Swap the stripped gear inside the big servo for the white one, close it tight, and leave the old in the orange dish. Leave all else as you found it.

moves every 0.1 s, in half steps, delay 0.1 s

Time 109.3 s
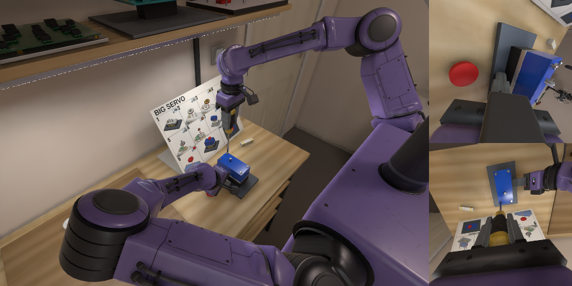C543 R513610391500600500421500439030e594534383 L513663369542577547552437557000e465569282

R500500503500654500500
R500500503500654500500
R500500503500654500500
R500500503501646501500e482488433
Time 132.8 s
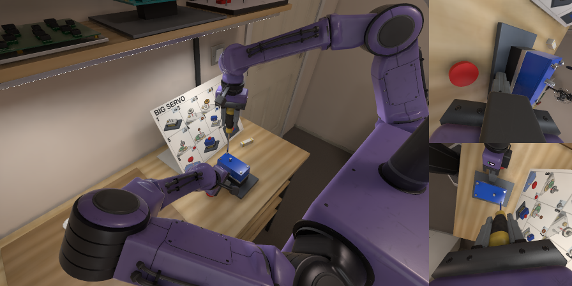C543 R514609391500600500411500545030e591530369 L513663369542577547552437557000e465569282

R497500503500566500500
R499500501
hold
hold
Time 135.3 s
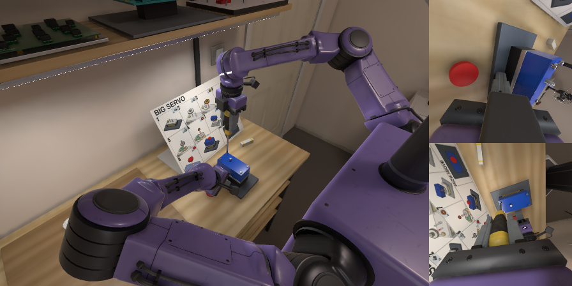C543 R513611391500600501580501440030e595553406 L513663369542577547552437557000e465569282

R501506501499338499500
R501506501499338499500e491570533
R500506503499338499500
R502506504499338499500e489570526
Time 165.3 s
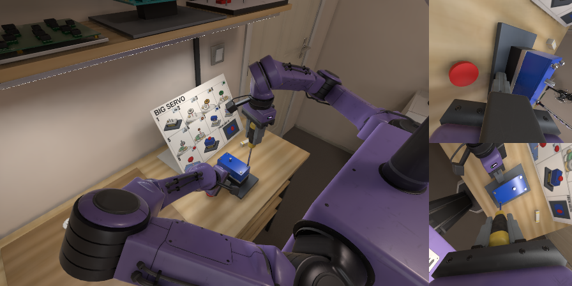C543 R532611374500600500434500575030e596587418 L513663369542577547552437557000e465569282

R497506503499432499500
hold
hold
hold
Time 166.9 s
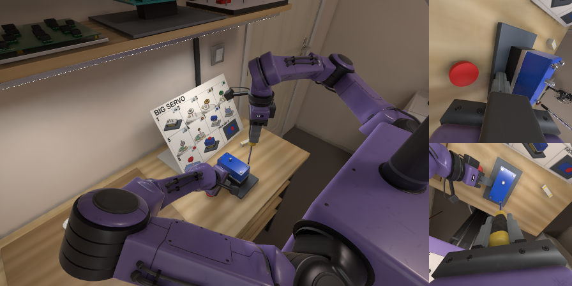C543 R532609374500600500530500595030e602569417 L513663369542577547552437557000e465569282

R500500503500660500500e525430480
R500500503500660500500
R500500503500660500500e521434473
R497498503500662500500
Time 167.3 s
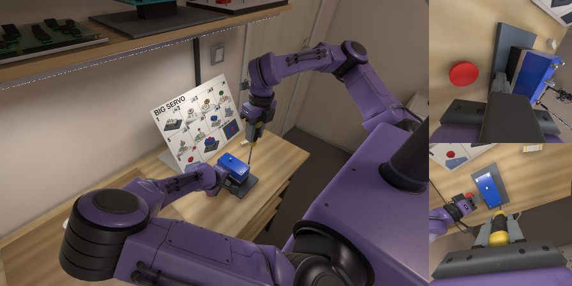C543 R532609374500600500592500540030e606558414 L513663369542577547552437557000e465569282

R499498501500662500500e518434464
R499498501500662500500
R500500503500660500500e517436456
R500500503500660500500
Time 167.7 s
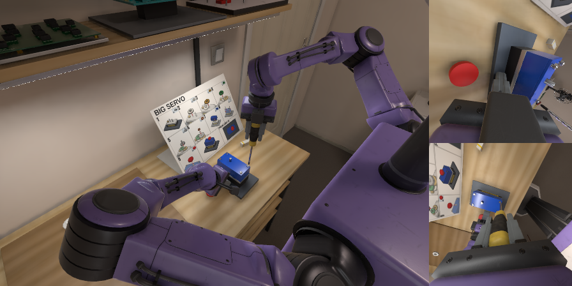C543 R532609374500600500590500457030e609548408 L513663369542577547552437557000e465569282

R500500503500660500500e514438447
R499498504500660500500
R497500503501660499500e508438436
R499500504500662500500
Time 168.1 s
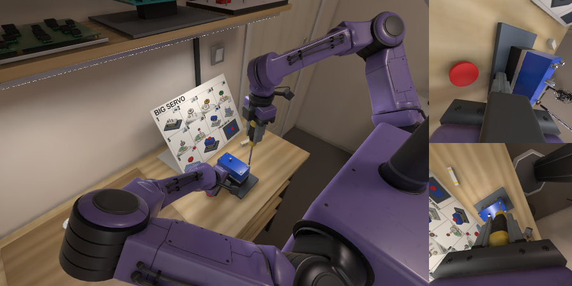C543 R532609374500600500527500404030e611538399 L513663369542577547552437557000e465569282

R499500501500662500500e505442425
R500498503500662500500
R500498503500660500500e500450417
R499498504500660500500e499464435
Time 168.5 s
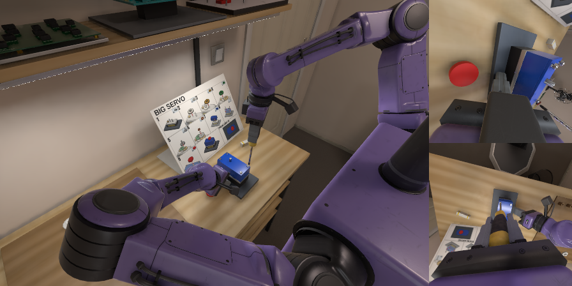C543 R532609374500600500444500417030e611529387 L513663369542577547552437557000e465569282

R499500504500660500500e498478456
R499500504500660500500e498490476
R500500503501660499500e500496489
R499500501501660499500e500494486
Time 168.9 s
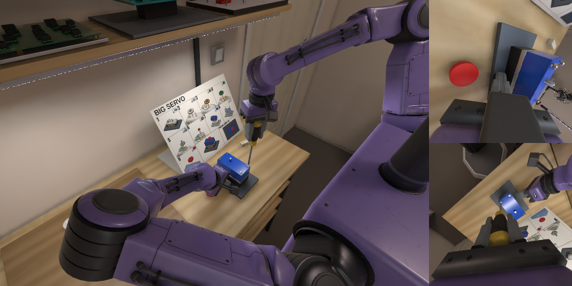C543 R532609375500600500401500488030e611526381 L513663369542577547552437557000e465569282

R499500501500654500500e498488468
R499500501500614500500
R499500501500568500500
hold
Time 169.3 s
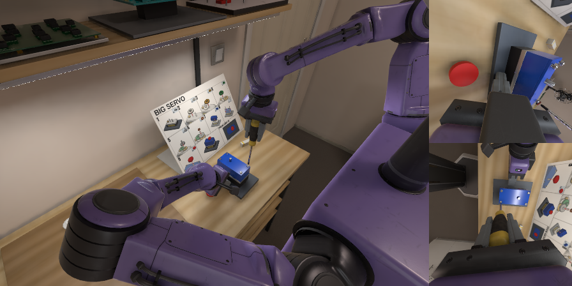C543 R532609374500600500415500553030e611525377 L513663369542577547552437557000e465569282

hold
hold
hold
R499512501
R499520501500492500500
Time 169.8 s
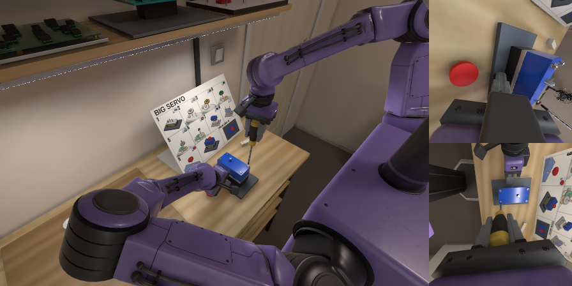C543 R532609374500600500417500556030e610525376 L513663369542577547552437557000e465569282

R499522501500452500500e495514534
R499514501500406500500e501526562
R499508501500368500500e503538583
R497506503497348500500e503548592
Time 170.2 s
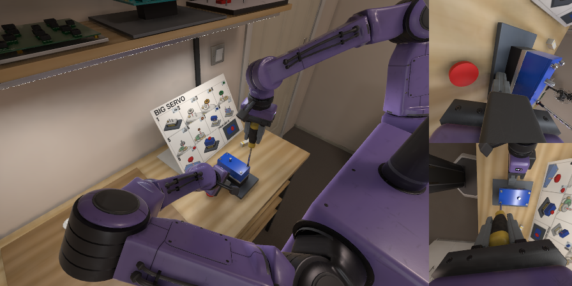C543 R532611374500600501405500532030e610527382 L513663369542577547552436557000e465569282

R499506504497342500500
R497506503497340500500e499560588
R499506501499338499500
R499506501499338499500e492568578
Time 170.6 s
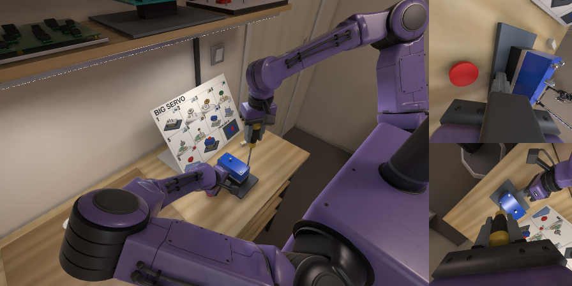C543 R532611374500600501412500452030e610535395 L513663369542577547552437557000e465569282

R499506501499338499500
R499506501499338499500e490572568
R499506501499338499500
R499506501499338499500e486574555
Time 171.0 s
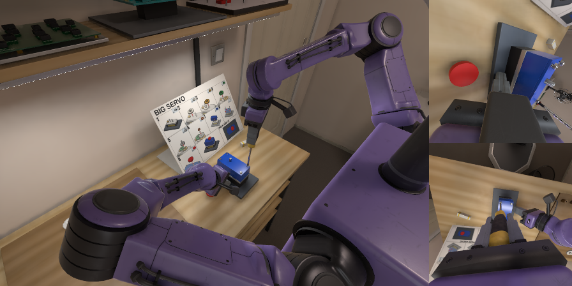C543 R532611374500600501479501402030e609545405 L513663369542577547552437557000e465569282

R499506501499338499500
R499506501499338499500e484574546
R500506503499338499500
R501506501499338499500e481576537
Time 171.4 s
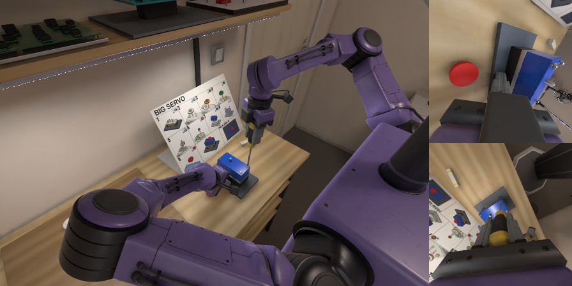C543 R531611374500600501560501420030e606555412 L513663369542577547552437557000e465569282

R501506501499338499500
R501506501499338499500e479576527
R500506503499338499500
R500506503499338499500e478578520
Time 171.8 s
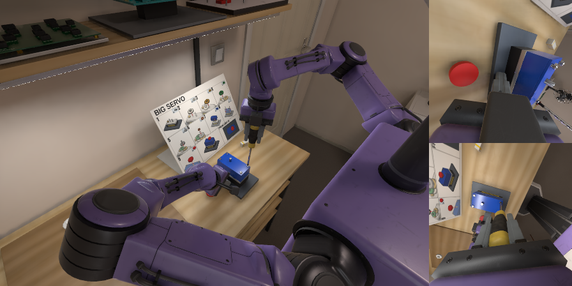C543 R532611374500600500600500493030e603566416 L513663369542577547552437557000e465569282

R500506503500338500500
R501506501500336500500e476578513
R501506501500336500500
R500506503500336500500e475580506
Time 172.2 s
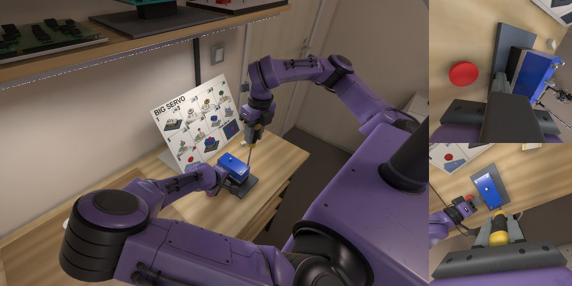C543 R532611374500600500570500571030e600577418 L513663369542577547552437557000e465569282

R500506503499338499500
R500506503499338499500e483550500
R499506504499338499500e492528500
R500506503497338500500e497514500
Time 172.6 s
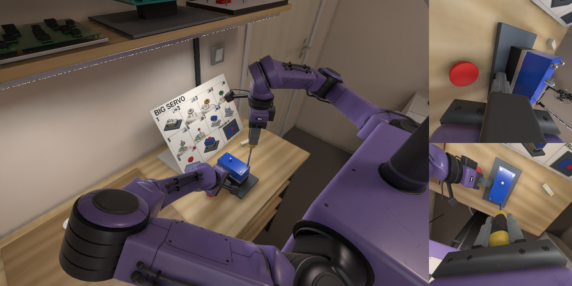C543 R532611374500600500492500600030e597585419 L513663369542577547552437557000e465569282

R500506503499338499500
R500506503500346500500
R497506503500384500500
hold
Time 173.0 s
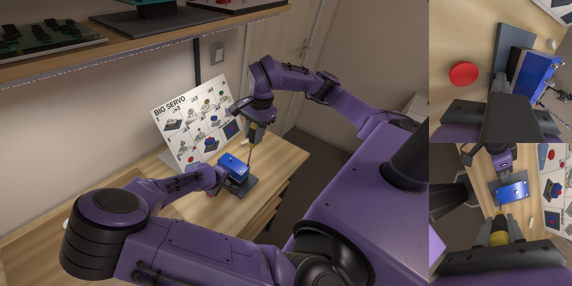C543 R532611374500600500421500561030e596588418 L513663369542577547552437557000e465569282

hold
R499506501
hold
hold
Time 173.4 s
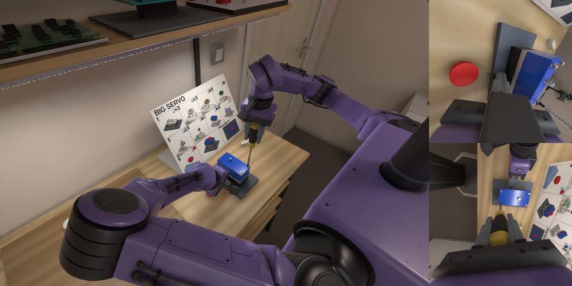C543 R532611374500600500410500544030e595589418 L513663369542577547552437557000e465569282

R499502501500510500500
R500498503500520500500
R500490503
R502480504500516500500 L500504500
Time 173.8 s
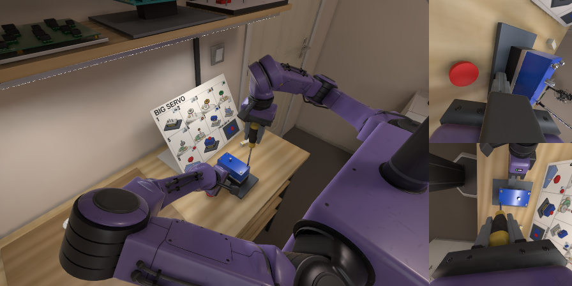C543 R532611374500600500413500549030e596588418 L513663369542577547552437557000e465569282

R513466510500526500500 L496484496
R527462518499542499500 L493460490
R559466534500564500500 L484426482494500506500
R589476546500578500500 L478404474487500510500
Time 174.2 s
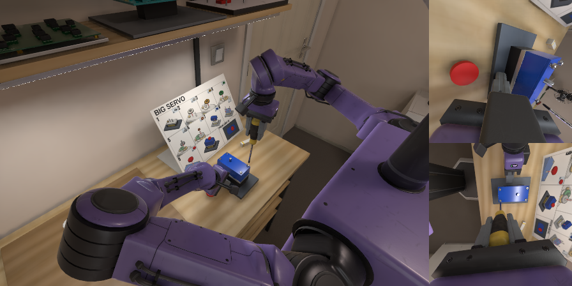C543 R534607376500600500421500561030e601582420 L512661368542578547552437558000e465566279

R613484558500590500500 L477396469479500519500e537414458
R623490565500596500500 L480396472471500525500e550406476
R627490569499598499500 L487408485465502530500e562402510
R627492569499600499500 L494420500463500533500e573404542
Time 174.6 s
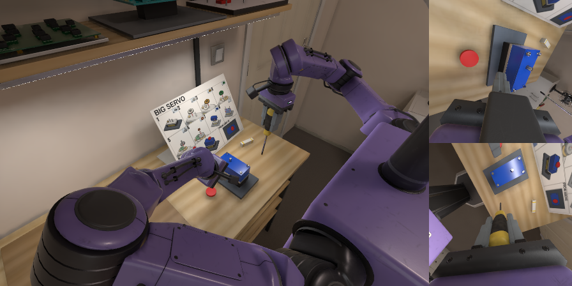C543 R550604385499600500457499590030e623576423 L509645364535586538557448564000e472552274

R627492569499600499500 L512440522461500535500e582414582
R627492569499600499500 L528458540460500536540
R627492569501600499500 L544476561461500535540
R627492569501598499500 L551486571463500533540
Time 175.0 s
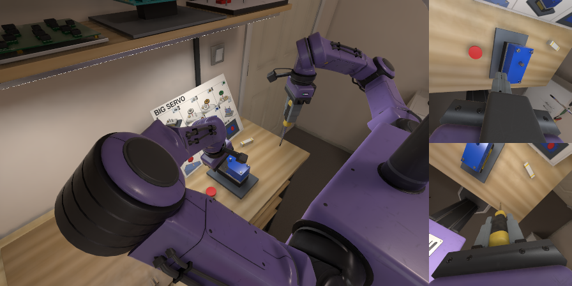C543 R570603396499600500509500600030e648576418 L510636367518596520564473572031e485540288

R625494567500596497500 L551494568467500529538
R617494562499590499500 L545496557472500523500
R597494552499576499500 L531498538482502516500
R576496539500560500500
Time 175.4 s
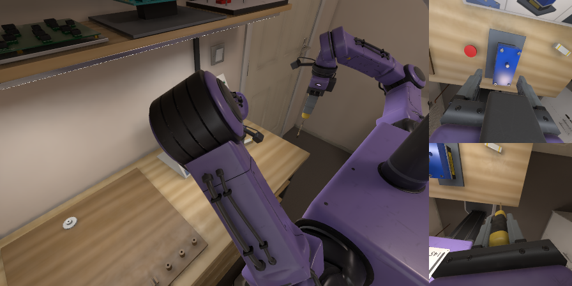C543 R589602406499600500556501583030e667581410 L518635377503600502566497575078e499538306

R547496526501538499500
hold
hold
hold
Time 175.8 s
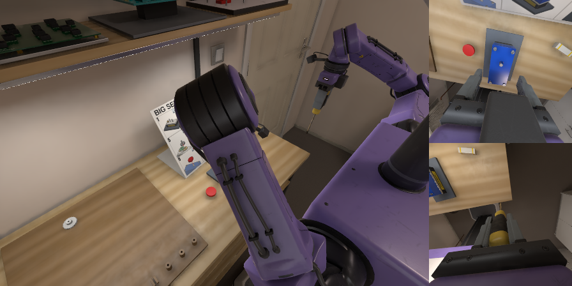C543 R596601410499600500572500569030e671584407 L519634379500600499567500574078e501539308

L500500500
hold
hold
hold
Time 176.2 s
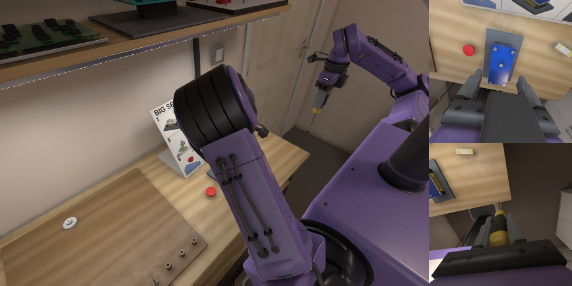C543 R596601410500600500573500569030e671584407 L519634379500600500567500574078e501539308

R500500497
hold
R500498497500502500500
hold
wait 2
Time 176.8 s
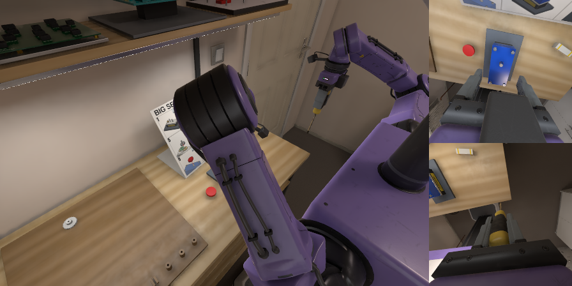C543 R596601410500600500573500568030e671584407 L519634379500600500567500574078e501539308

R500500500
hold
L500512500
L501532499
L500556497e493520521
L500570497e494528527
L500574497e494530530
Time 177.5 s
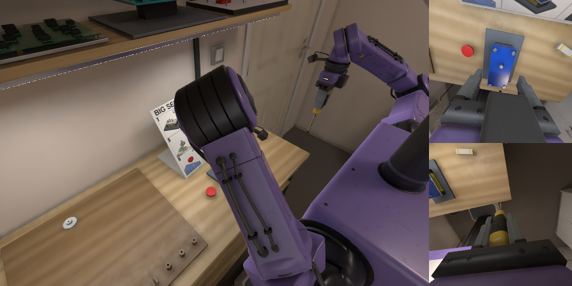C543 R597601410500600500573500568030e671584407 L519639379500600500567500574078e500541310

L501572499e496528530
L500556497
L500536500
hold
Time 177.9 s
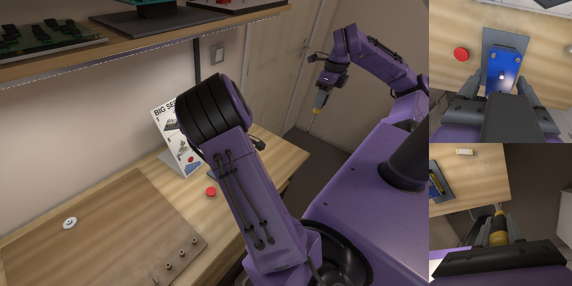C543 R596601410500600500573500568030e671584407 L519650379500600499567500574078e500545314

hold
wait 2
L500500497500500500460
L500500497500500500460
L499498499500500500460
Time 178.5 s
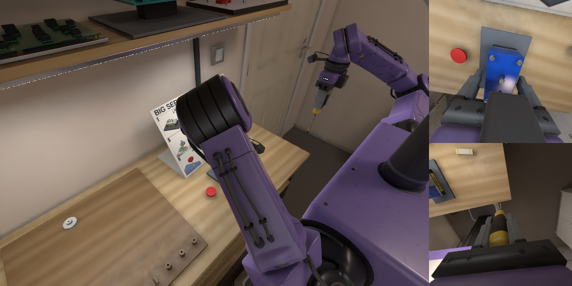C543 R596601410500600500573500568030e671584407 L519651379500600500567500574078e500545315

L500498500
L500498500500500500460
L500500500500500500490
L500500500500500500490
L500500500500500500490
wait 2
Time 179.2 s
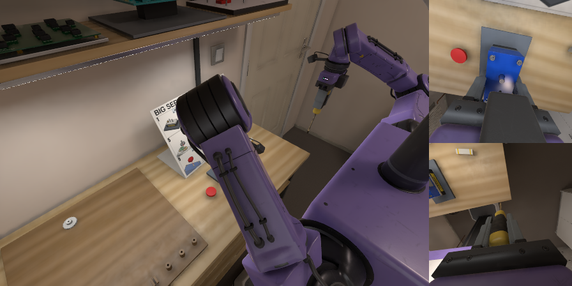C543 R596601410500600500573500568030e671584407 L519651379500600499567500574057e500545315

hold
hold
L500490500
L500484500
L500482500
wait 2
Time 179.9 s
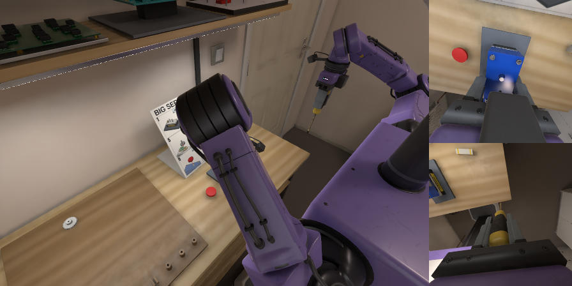C543 R596601410500600500573500568030e671584407 L519649379500600500567500574057e500544314

hold
hold
L500476500
L500452497
L500426497
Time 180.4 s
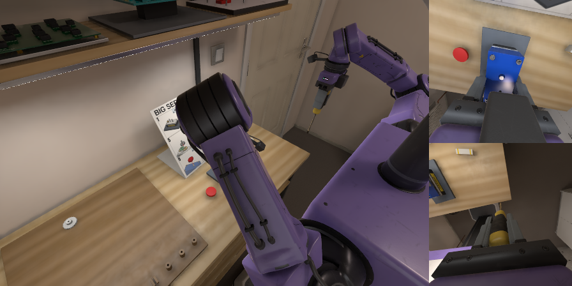C543 R596601410500600500573500568030e671584407 L519647379500600500567500574057e500543313

L501416499e499472463
L503410503
L506412508
L515426522
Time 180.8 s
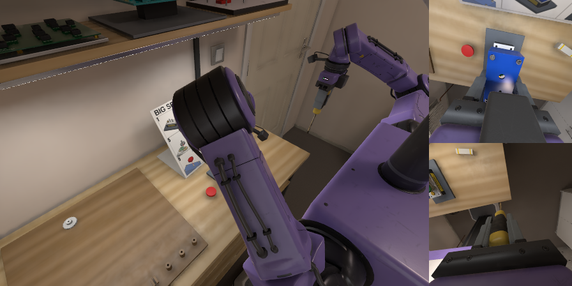C543 R596601410500600500573500568030e671584407 L519634379500600500567500574057e501539307

L525444535
L534466546500500500500
L538482553
L541494556e526522545
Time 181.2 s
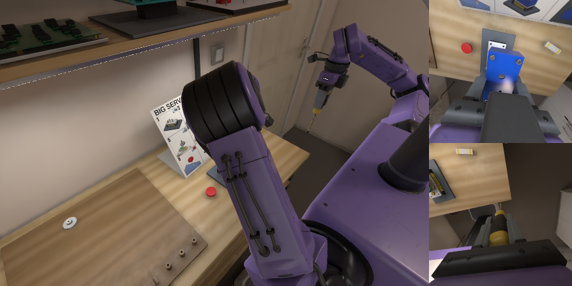C543 R596601410500600500573500568030e671584407 L523626385500600499567500574057e505538310

L541498556
L541500556
L541500556
L541506556
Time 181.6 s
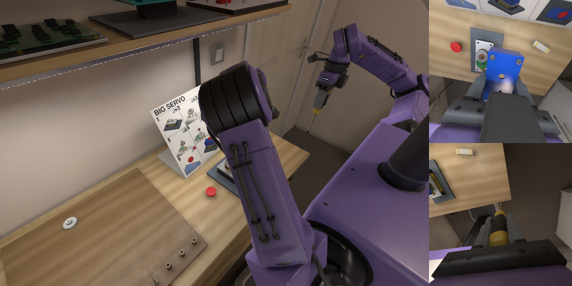C543 R596601410500600500573500568030e671584407 L530626394500600499567501574057e509542318

L539514554
L535532550
L529550542
L522570529e509548539
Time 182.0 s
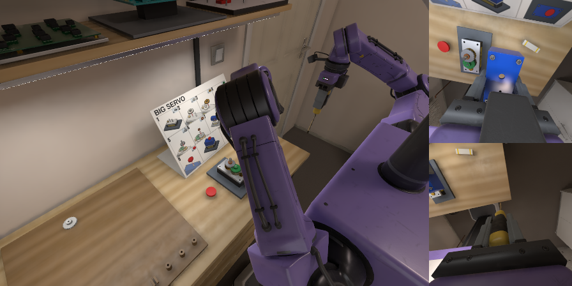C543 R597601410500600500573500568030e671584407 L536630402500600499567501574057e515548325

L513584518e491554533
L506592508e484554529
L501596501e478556526
L500596500e477558525
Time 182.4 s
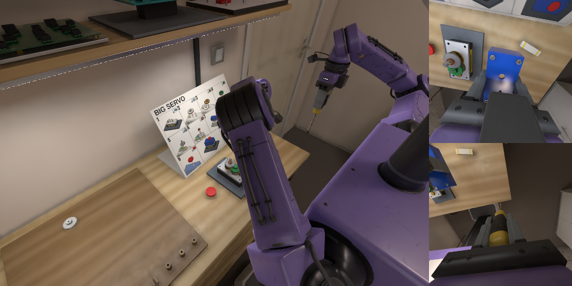C543 R596601410500600500573500568030e671584407 L537644404500600499567500574057e513557330

L501596499e481556523
L500588500e483556520
L501578499e483554517
L500562500
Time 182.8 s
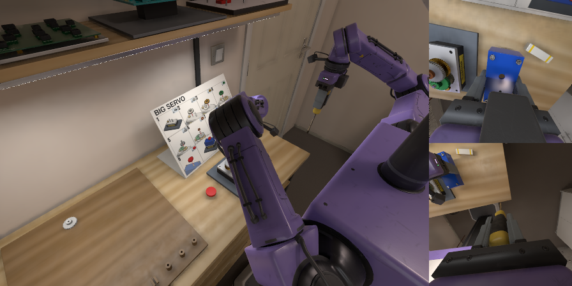C543 R596601410500600500573500568030e671584407 L537658404500600500567500574057e511566333

L499548499
L499530499
hold
hold
